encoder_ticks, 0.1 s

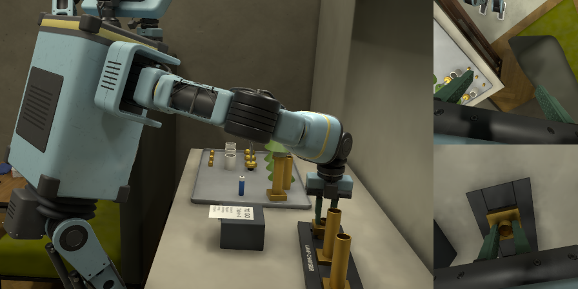R joints 88 86 -89 92 -92 71 -38, 381 -578 884, 0 0 -100, 70 -72 0, 24. L joints 4 139 37 119 138 -79 47, 353 249 1213, 0 0 -100, 0 100 0, 110. Torso joints 471. Base. Camera -516 -1195 1382, 62 73 -28, 77 -63 4
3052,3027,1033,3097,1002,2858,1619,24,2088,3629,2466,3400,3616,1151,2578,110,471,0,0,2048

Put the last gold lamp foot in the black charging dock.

3048,3025,1031,3096,1001,2852,1621,0,2088,3628,2466,3400,3615,1151,2578,110,471,0,0,2048
